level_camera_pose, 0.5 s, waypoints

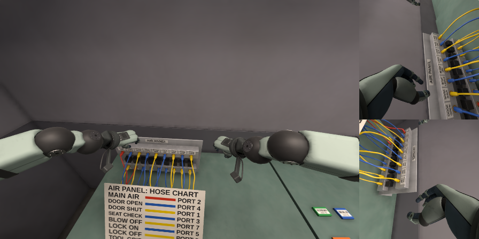R 176 403 330, 25 92 31, -65 -8 75, 17, tips 12 18 104, 13 60 105, 5 36 62, -8 34 55. L -210 401 374, -17 88 45, -80 14 -58, 9, tips 13 -24 104, 13 -55 105, 5 -36 62, -8 -34 55. Base. Camera 1593, 0 58 82, 100 0 0
R544601333525592531435492575017t500500500i500500500m500500500r500500500 L447600344483588545420514442009t500500500i500500500m500500500r500500500 B500500500

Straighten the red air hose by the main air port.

Rm500500499r500500499 L425613345503586551410525463011t500501500i500499500
